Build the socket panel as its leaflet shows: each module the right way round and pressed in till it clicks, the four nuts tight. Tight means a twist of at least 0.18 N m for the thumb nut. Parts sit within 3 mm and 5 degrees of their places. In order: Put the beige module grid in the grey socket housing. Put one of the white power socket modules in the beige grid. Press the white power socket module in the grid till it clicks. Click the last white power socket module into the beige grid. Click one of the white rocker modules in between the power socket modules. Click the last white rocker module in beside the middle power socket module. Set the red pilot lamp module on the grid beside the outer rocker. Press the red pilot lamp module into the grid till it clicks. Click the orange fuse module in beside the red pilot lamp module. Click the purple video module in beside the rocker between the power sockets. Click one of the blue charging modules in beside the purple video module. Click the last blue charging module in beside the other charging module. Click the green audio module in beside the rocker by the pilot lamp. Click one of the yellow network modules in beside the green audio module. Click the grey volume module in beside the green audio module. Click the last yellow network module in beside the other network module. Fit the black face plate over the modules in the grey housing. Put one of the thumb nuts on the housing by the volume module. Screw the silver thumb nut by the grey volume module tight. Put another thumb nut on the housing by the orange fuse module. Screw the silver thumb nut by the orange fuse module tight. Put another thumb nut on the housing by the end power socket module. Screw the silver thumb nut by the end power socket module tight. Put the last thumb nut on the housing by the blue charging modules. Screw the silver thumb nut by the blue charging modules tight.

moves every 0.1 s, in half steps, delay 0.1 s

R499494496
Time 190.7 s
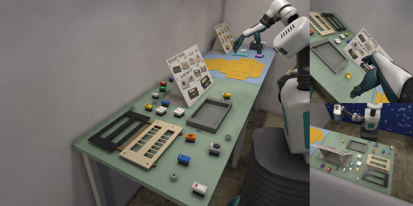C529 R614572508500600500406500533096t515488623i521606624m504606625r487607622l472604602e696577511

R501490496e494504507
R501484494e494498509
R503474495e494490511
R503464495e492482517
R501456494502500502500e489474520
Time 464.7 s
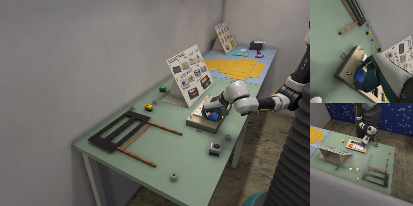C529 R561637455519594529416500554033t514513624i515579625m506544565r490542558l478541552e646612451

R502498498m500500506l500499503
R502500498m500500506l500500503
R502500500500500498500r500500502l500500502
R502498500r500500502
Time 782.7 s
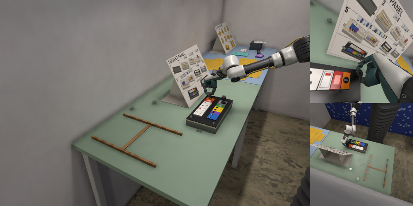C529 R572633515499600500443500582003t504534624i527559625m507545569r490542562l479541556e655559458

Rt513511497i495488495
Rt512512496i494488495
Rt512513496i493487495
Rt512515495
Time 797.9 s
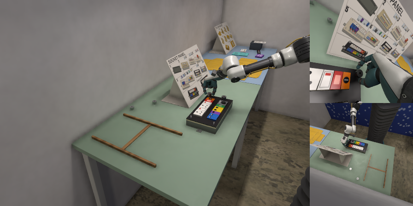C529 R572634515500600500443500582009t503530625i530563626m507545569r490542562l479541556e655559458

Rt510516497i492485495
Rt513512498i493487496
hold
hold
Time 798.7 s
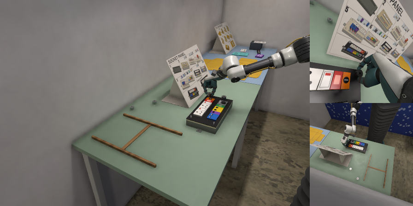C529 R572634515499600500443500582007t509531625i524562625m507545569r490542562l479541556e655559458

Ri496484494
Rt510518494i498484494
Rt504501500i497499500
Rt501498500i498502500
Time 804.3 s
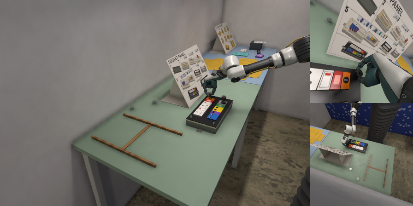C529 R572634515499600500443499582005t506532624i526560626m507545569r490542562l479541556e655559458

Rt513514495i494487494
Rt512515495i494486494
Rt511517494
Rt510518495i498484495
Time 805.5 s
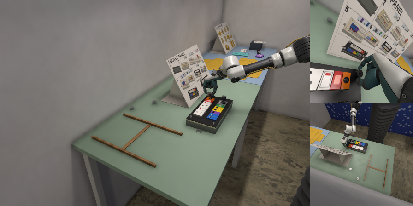C529 R572634515500600500443500582013t509527624i524566625m507545569r490542562l479541556e655559458

Rt499510499i501491499
Rt508514498i495487497
Rt511516497i493485495
Rt512511498i493487496
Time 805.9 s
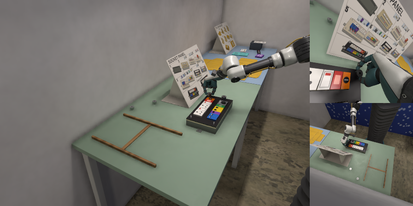C529 R572634515500600500443500582003t504533624i529559625m507545569r490542562l479541556e655559458

Rt512511498
Rt512512497i493488495
Rt513513496
Ri494487494
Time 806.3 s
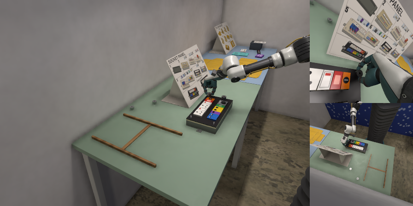C529 R572634515499600500443499582006t507532625i525561626m507545569r490542562l479541556e655559458

Rt513515495i495486494
Ri495485494
Rt511517494
hold
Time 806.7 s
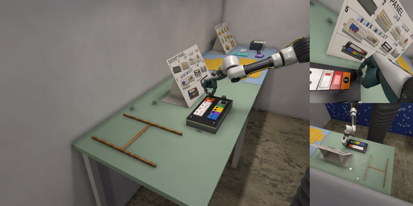C529 R572634515500600500443500582010t513529625i518563625m507545569r490542562l479541556e655559458

Rt504500499i498500500
Rt502497500i498503500
Ri499504500
Rt496498500i504502500
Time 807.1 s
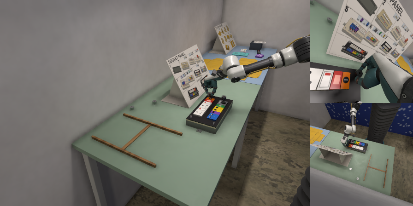C529 R573634515499600500443500582014t518527624i515566625m507545569r490542562l479541556e655559458

Rt490501500i510499500
R500498498t486504500i514496500
Rt488506500i512494500
Rt495509499i504492499
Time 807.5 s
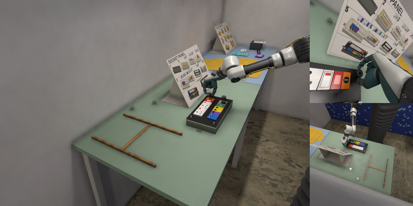C529 R572634515500600500443500582012t506528625i527565626m507545569r490542562l479541556e655559458

Rt504512498i496488497
Rt510515497i492485495
Rt513511498
Ri495488496
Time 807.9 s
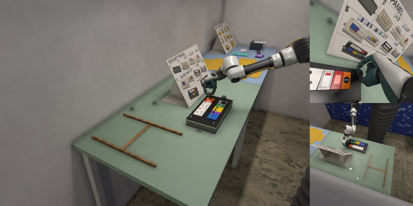C529 R572634515500600500443500582003t504534624i527559625m507545569r490542562l479541556e655559458

Rt513511497i495488495
Ri494487495
Rt511513496
Rt511515495i494486494
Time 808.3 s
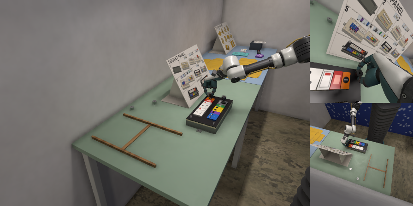C529 R573634515500600500443500582006t509531625i525561626m507545569r490542562l479541556e655559458

Rt511516495i495486494
Ri495485494
Rt509517494
Rt503500499i497500500
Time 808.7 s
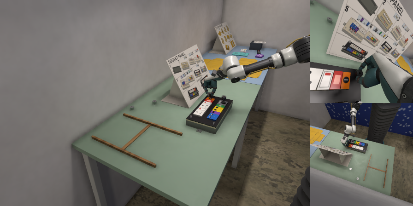C529 R573634515500600500443500582009t516530625i517563625m507545569r490542562l479541556e655559458

Rt501497499i499503500
Rt500496500i499504500
Rt498497500i502503500
Rt492499500i507501500
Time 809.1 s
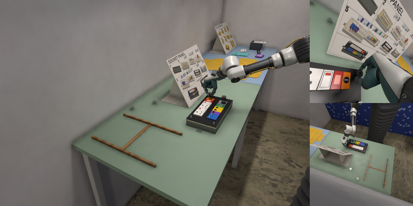C529 R572634515499600500443500582014t518526624i515566625m507545569r490542562l479541556e655559458

Rt487503500i513497500
Rt486506500i513495500
Rt493508499i508493499
Rt502511499i500490498
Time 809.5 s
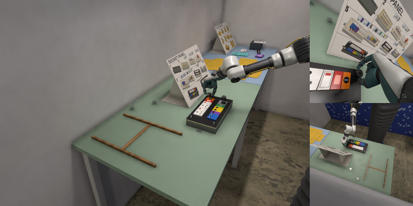C529 R572634515500600500443500582010t504529625i529563626m507545569r490542562l479541556e655559458

Rt509514498i494486496
Rt510515497i492485495
Rt512511498i493488496
hold
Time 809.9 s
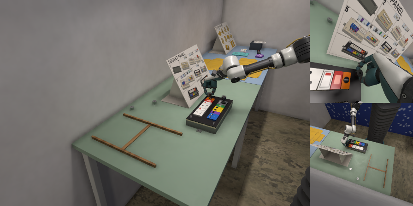C529 R572634515499600500443500582002t504534624i527559625m507545569r490542562l479541556e655559458

Rt513511497i495488495
Rt513513496i495488495
Rt513514495i494487494
Rt512515495i494486494
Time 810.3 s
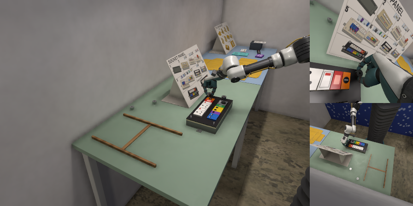C529 R572634515500600500443500582006t509531625i524561626m507545569r490542562l479541556e655559458

Rt511516494i495485494
hold
Rt508518494
Rt503499500i498502500
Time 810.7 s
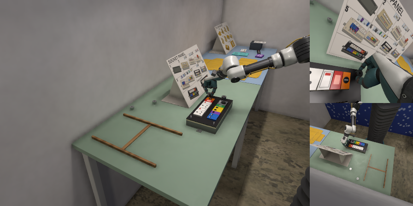C529 R572634515500600500443500582009t516529624i517563625m507545569r490542562l479541556e655559458

Rt502497500i498505500
Rt500497500i500504500
Rt494498500i505502500
Rt489501500i511499500
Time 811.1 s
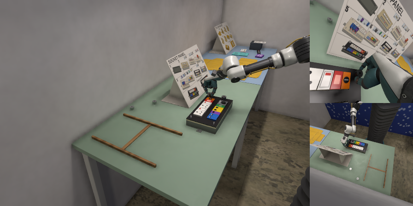C529 R572634515499600500443500582014t518526625i516567625m507545569r490542562l479541556e655559458

Rt485505500i513495500
Rt490507499i510494499
Rt498509499i503491499
Rt507513498i496487497
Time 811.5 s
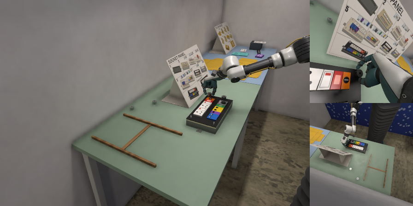C529 R572634515500600500443500582007t503531624i530562625m507545569r490542562l479541556e655559458

Rt510515497i492485495
Rt512511498i493488496
Rt512511498
Rt513511497i495488495
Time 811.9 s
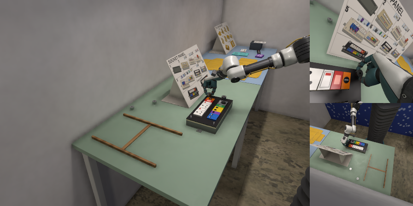C529 R572634515499600500443500582004t505533624i527559625m507545569r490542562l479541556e655559458

Ri494487495
Rt513513495i494487494
Rt512515495i494486494
Rt512516495i495486494
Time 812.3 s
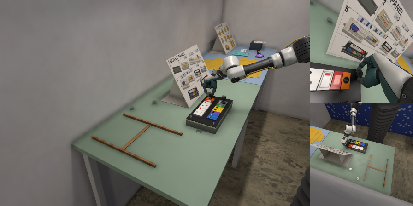C529 R572634515499600500443500582008t510530624i523561625m507545569r490542562l479541556e655559458

hold
Rt509518494
Rt503501499i497500500
Rt503497499i498503500
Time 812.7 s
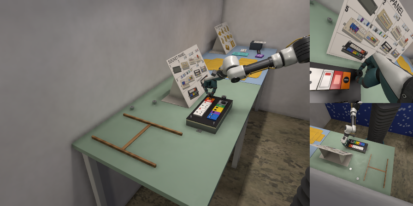C529 R573634515500600500443500582010t516529625i517564625m507545569r490542562l479541556e655559458

Ri498504500
Rt498498500i503503500
Rt491500500i509500500
Rt486503500i513496500
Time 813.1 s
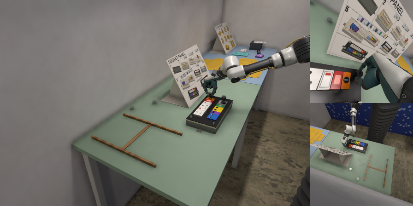C529 R572634515500600500443500582015t517526624i517567625m507545569r490542562l479541556e655559458

Rt486506500i512494500
Rt494508500i506493499
Rt503512499i498489497
Rt510515498i493485496
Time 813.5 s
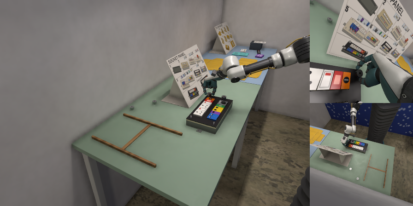C529 R572634515500600500443500582005t503532624i530561625m507545569r490542562l479541556e655559458

Rt513511498i493487496
hold
Rt512511497i494488495
Rt512512497i494488495
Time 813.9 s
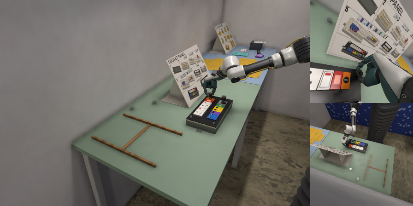C529 R572634515499600500443499582004t506533625i527559625m507545569r490542562l479541556e655559458

Rt513513496i494487494
Rt513514495i494487494
Rt512515495i494486494
Rt511517494
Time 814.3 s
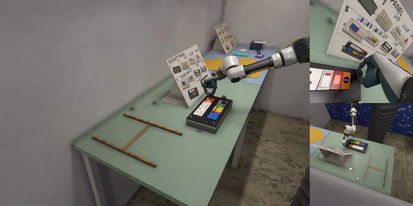C529 R572634515499600500443500582008t511530625i522562625m507545569r490542562l479541556e655559458

Rt510518494
Rt504502499i497500500
Rt503499499i498502500
Rt502497500i498504500
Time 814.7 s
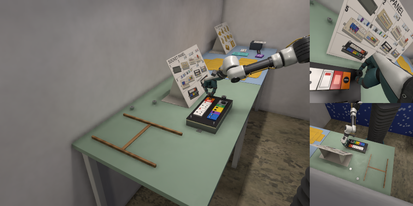C529 R572634515500600500443500582012t516528625i516564625m507545569r490542562l479541556e655559458

Rt499498500i501503500
Rt494499500i507501500
Rt488502500i512498500
Rt486505500i513495500
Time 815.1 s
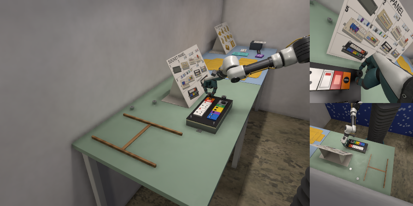C529 R572634515500600500443500582015t514526624i519567625m507545569r490542562l479541556e655559458

Rt491507499i509493499
Rt499510499i501490498
Rt508514498i495486496
Rt510515497i492485495
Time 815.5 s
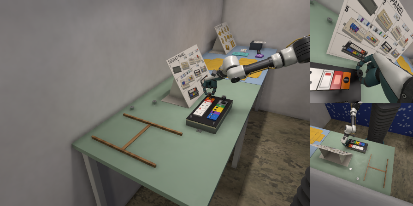C529 R572634515500600500443500582004t503533624i530559625m507545569r490542562l479541556e655559458

Rt512511498i493488496
Rt513511498
Rt513511497
Rt513513497i494487495
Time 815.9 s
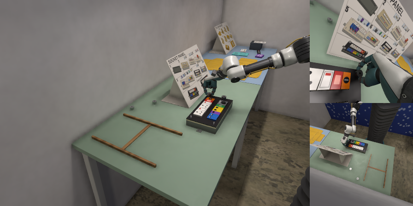C529 R572634515500600500443500582005t506533625i526560625m507545569r490542562l479541556e655559458

Rt513514495i494487494
Rt513515495i494486494
Rt511515495i496487495
Ri496486495
